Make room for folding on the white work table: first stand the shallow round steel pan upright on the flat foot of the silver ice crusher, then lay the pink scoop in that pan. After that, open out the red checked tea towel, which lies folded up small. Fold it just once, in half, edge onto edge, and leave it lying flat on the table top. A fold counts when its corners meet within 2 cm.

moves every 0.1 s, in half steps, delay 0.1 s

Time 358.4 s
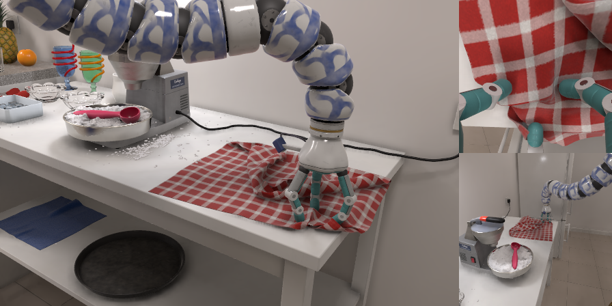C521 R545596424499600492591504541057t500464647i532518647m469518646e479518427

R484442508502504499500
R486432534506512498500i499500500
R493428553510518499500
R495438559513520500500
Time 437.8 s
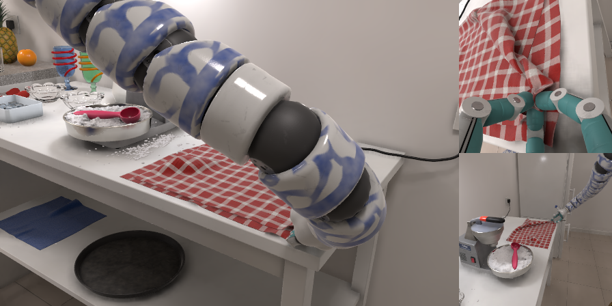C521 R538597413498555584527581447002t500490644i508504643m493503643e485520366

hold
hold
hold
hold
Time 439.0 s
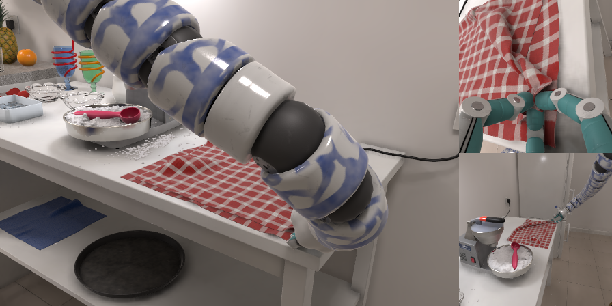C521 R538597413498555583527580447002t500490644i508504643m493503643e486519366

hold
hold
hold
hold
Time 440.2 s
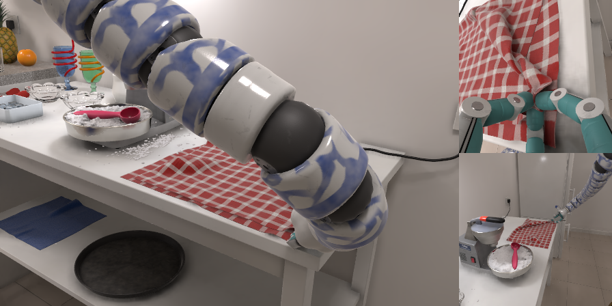C521 R538597413498555583527580447002t500490644i508504643m493503643e486519366

hold
hold
hold
hold
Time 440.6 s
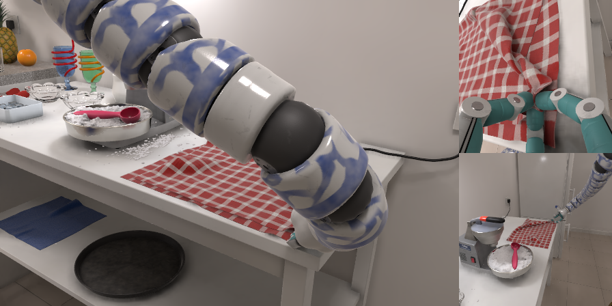C521 R538597413498555583527580447002t500490644i508504643m493503643e486519366

hold
hold
hold
hold
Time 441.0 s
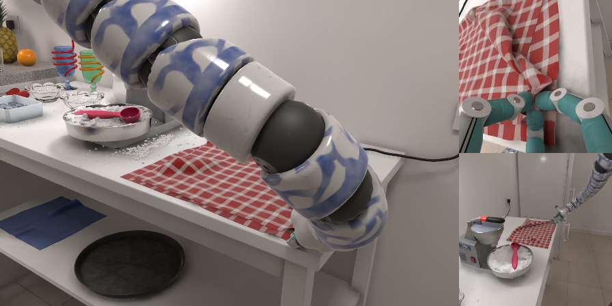C521 R538597413498555583527580447002t500490644i508504643m493503643e486519366

hold
hold
hold
hold
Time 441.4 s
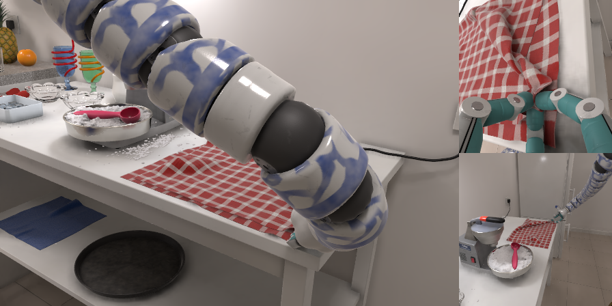C521 R538597413498555583527580447002t500490644i508504643m493503643e486519366

hold
hold
hold
hold
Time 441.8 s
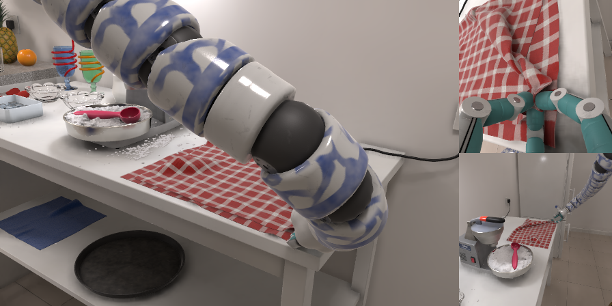C521 R538597413498555583527580447002t500490644i508504643m493503643e486519366

hold
R496476501497500499500
R497454503496500499500
R494436506493500498500
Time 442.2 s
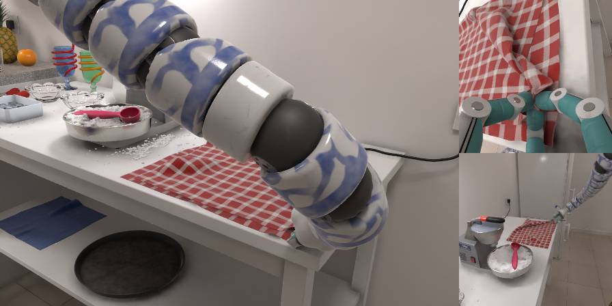C521 R538594414498556583527580446002t500490644i508504643m493504643e483520365

R490430508491502499500
R489426512490502497500
R487424513488502496500
R486420515487502494500
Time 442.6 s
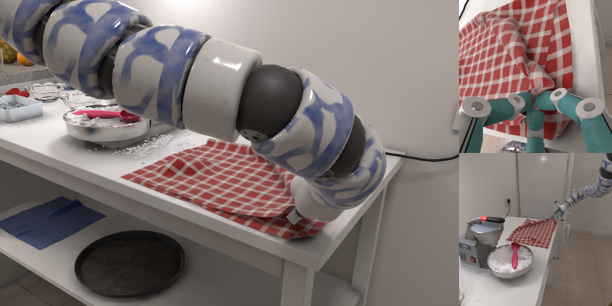C521 R537583415500562578528575441002t500490644i508504643m493504643e474519361

R482418517485504493500e457460466
R479410520482504491500
R479406524480504492500
R476402529480504492500
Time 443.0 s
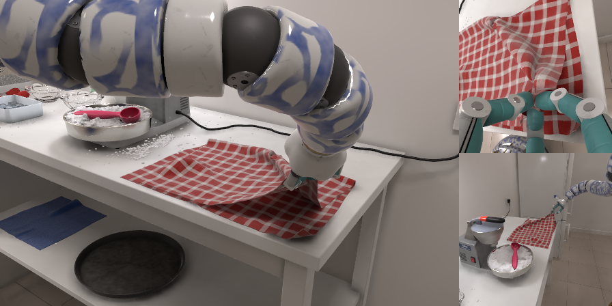C521 R535569417505570571530567432002t500490644i508504643m493504643e466511355

R473408533481502494500
R476420527483502495500e488456489
R483434523486502496500e494472496
R490456514490502497500e498490501
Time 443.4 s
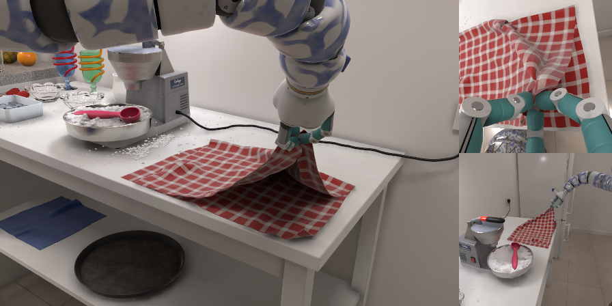C521 R531556422508578563531558425002t500490644i508504643m493504643e463502353

hold
R500490500
hold
hold
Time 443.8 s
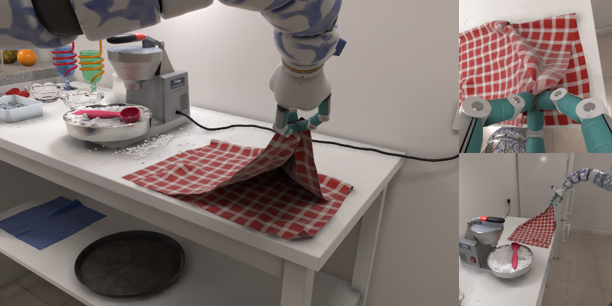C521 R531554423509579561531556423002t500490644i508504643m493504643e463502353

hold
hold
hold
hold
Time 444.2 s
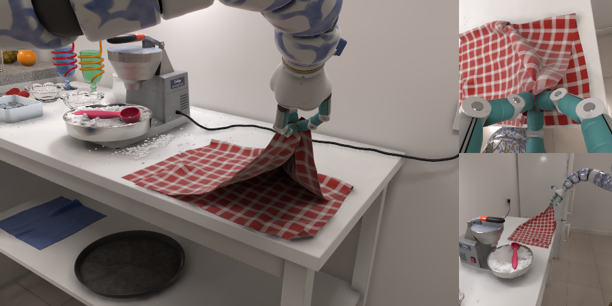C521 R531554423509579561531556423002t500490644i508504643m493504643e463502353

hold
hold
hold
hold
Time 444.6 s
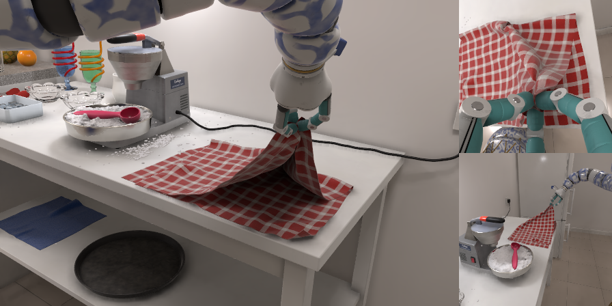C521 R531554423509579561531556423002t500490644i508504643m493504643e463502353

hold
hold
hold
hold
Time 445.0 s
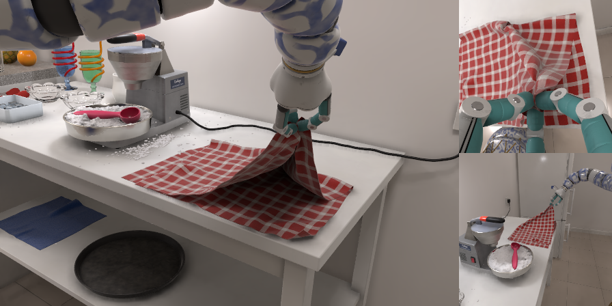C521 R531554423509579561531556423002t500490644i508504643m493504643e463502353

hold
hold
hold
hold
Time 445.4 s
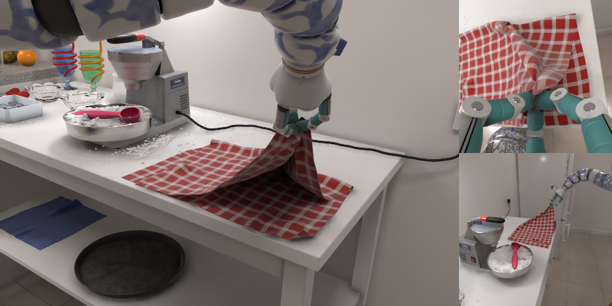C521 R531554423509579561531556423002t500490644i508504643m493504643e463502353

hold
hold
hold
hold
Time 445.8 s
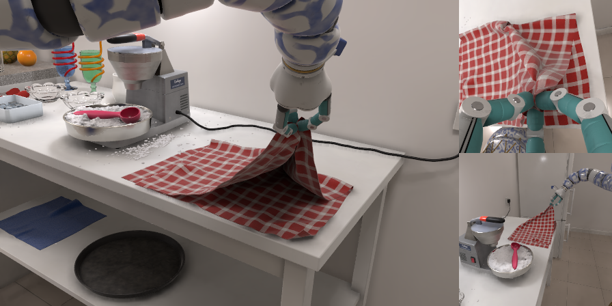C521 R531554423509579561531556423002t500490644i508504643m493504643e463502353

hold
hold
hold
hold
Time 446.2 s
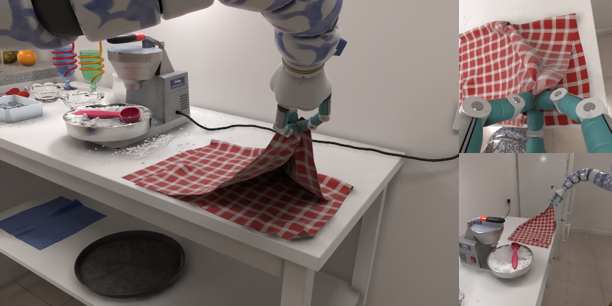C521 R531554423509579561531556423002t500490644i508504643m493504643e463502353

hold
hold
hold
hold
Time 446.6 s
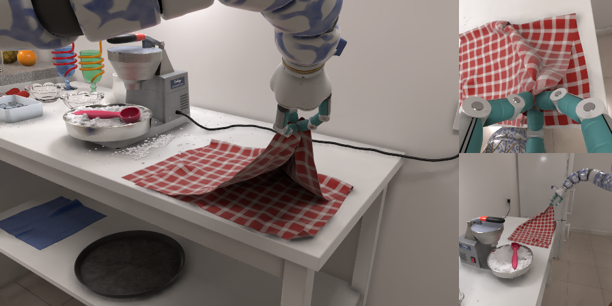C521 R531554423509579561531556423002t500490644i508504643m493504643e463502353

hold
hold
hold
hold
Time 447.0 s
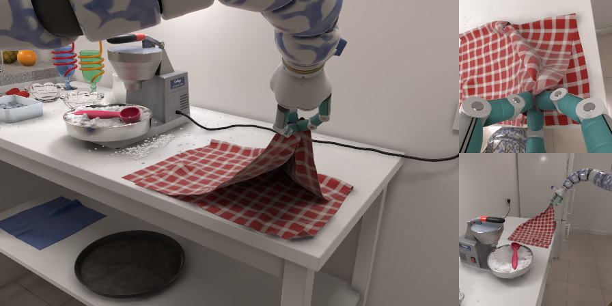C521 R531554423509579561531556423002t500490644i508504643m493504643e463502353

hold
hold
hold
hold
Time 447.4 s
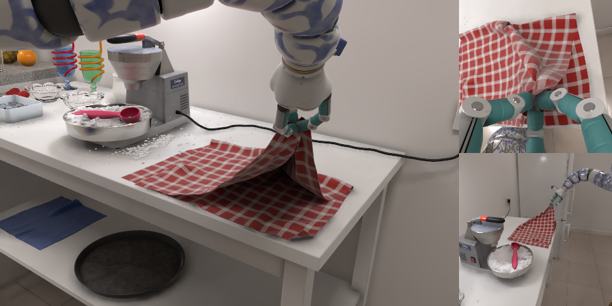C521 R531554423509579561531556423002t500490644i508504643m493504643e463502353

hold
hold
hold
R504512486506500500500
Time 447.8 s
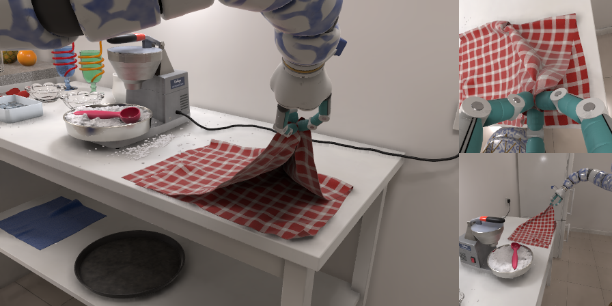C521 R531554423509579561531556423002t500490644i508504643m493504643e463502353

R512530473513498502500
R520550455520498504500
R526564447525498506500
R523572445525498504500
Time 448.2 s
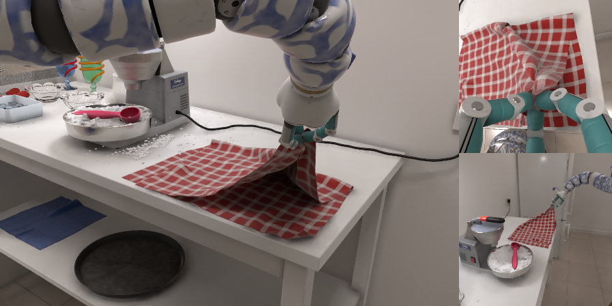C521 R534560417507572569531564430002t500490644i508504643m493504643e464509352

R521576450524498502500
R517576458523498500500
R512576462521500499500
R507574470516500499500
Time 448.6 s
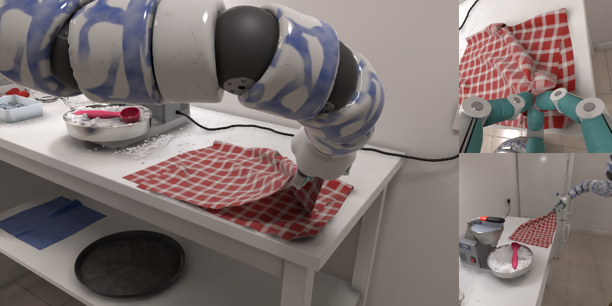C521 R537573409505561579530574440002t500490644i508504643m493504643e469517354

R507566477514500497500
R505560483
R504556486504502501500
R503550490
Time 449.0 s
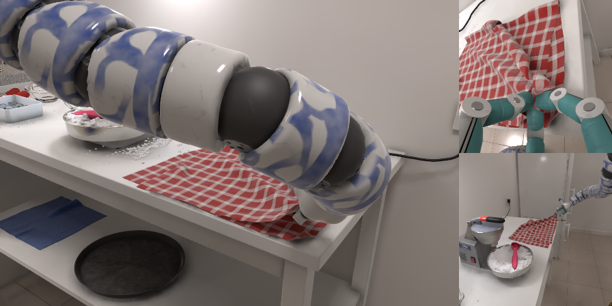C521 R539583406505555583531578446002t500490644i508504643m493504643e473520356

R504546492
R504544492499500498500
R502542493
R501528497
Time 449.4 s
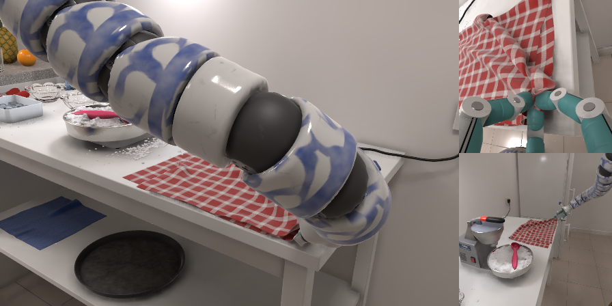C521 R540591405505555584531579447002t500490644i508504643m493504643e479520358

hold
hold
hold
R497498499498500501500
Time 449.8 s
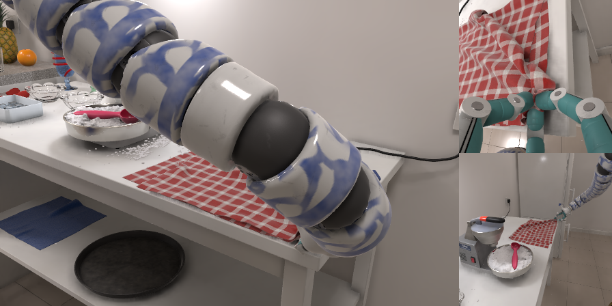C521 R540593405505555583531578446002t500490644i508504643m493504643e480520359

hold
hold
hold
R495504504
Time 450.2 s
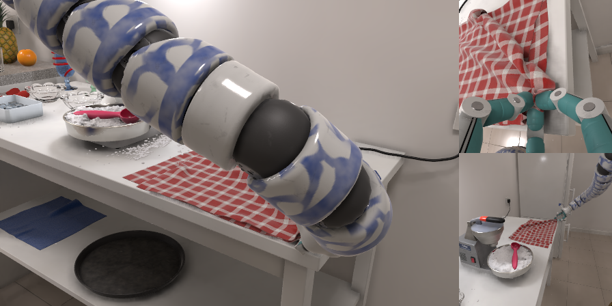C521 R540593405505556583531578446002t500490644i508504643m493504643e480520359

R495510504
R495510504
hold
hold
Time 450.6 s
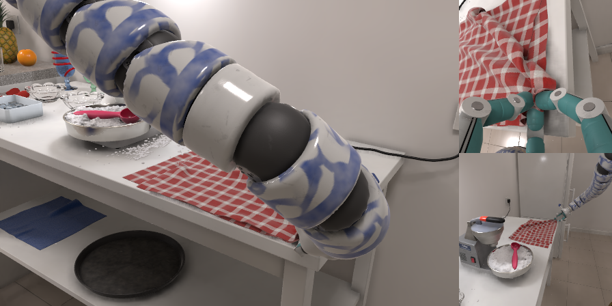C521 R540595405505556583531578446002t500490644i508504643m493504643e481520360

hold
hold
Rt500523484i471484474m528484474
Rt500512493i483491488m516491488
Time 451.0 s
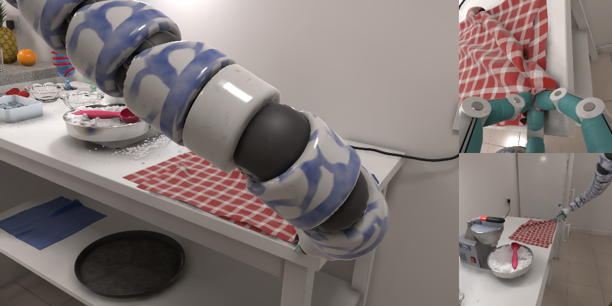C521 R540595405505556583531578446002t500490644i508504643m493504643e481520360

Rt500495501i502502500m497502500
Rt500488503i511507503m488507503
Rt500487503i512508503m487508503
Rt500492502
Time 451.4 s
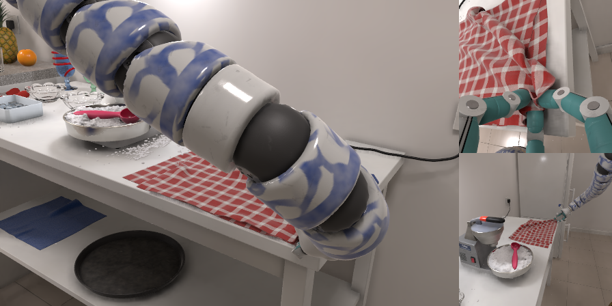C521 R540595405505556583531578446026t500478646i518510646m483510646e481520360

Ri503502501m496502501
hold
Rt500501500
hold
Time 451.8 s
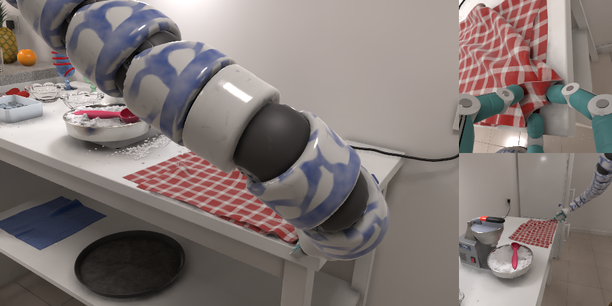C521 R540595405505556583531578446029t500477647i519511646m480511646e481520360

hold
hold
R496488482t500492500i507504500m494504500
R495478466
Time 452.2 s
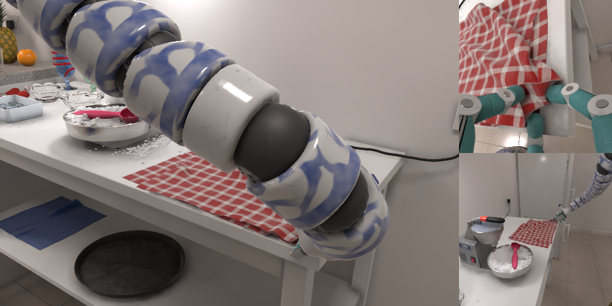C521 R540595405505556583531578446032t500476647i520512646m479512646e481520360

R494466460493500498500
R494458470488500496500
R495450485482500496500
R495444498478500493500
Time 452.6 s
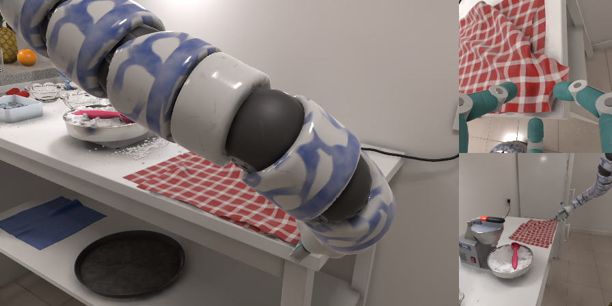C521 R539588399506562578532573440044t500470647i526515646m475515646e475519355

R494442508477500493500
R498438518474498492500
R500438530471496489500
R506438542467492484500
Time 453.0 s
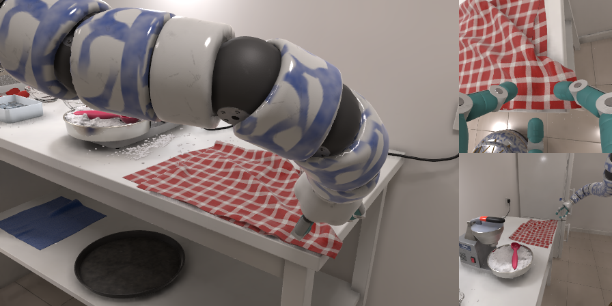C521 R539580400508572569535563430044t500470647i526515646m475515646e468515353

R512446559466486482500
R515454569466480480500
R522458575466478480500
R522462575466478480500
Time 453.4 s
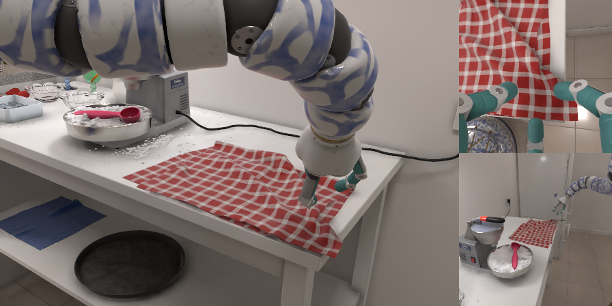C521 R542573410511583554548543423044t500470647i526515646m475515646e469508358

R523462579466478480500e532470563
R522466577466478480500e535470570
R525470578466476480500e538480580
R527474579466474482500e542486589
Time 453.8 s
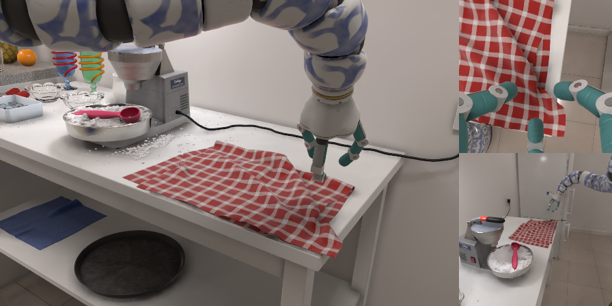C521 R546567422515591538561522424044t500470647i526515646m474515646e474503368

R529484579469472483500
R533492577472470486500
R533502577473468488500
R533508577475468490500
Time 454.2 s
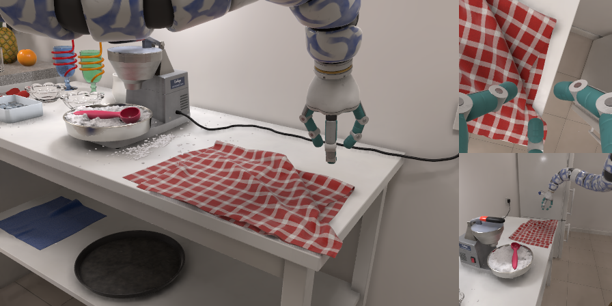C521 R551566435517595526574504433044t500470647i526515646m474515646e481501384

R532514576475468490500
R531512570480470490500
R524508557482474491500
R518506540487482494500
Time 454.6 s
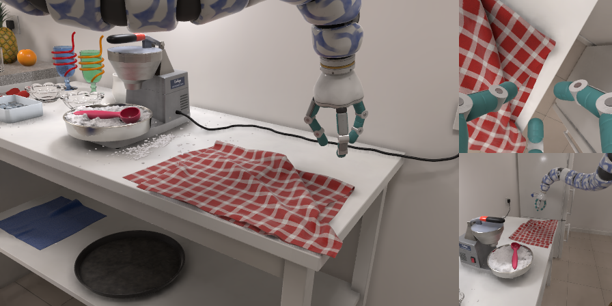C521 R557569446518597517585494447044t500470647i526515646m474515646e486501401

hold
hold
hold
hold
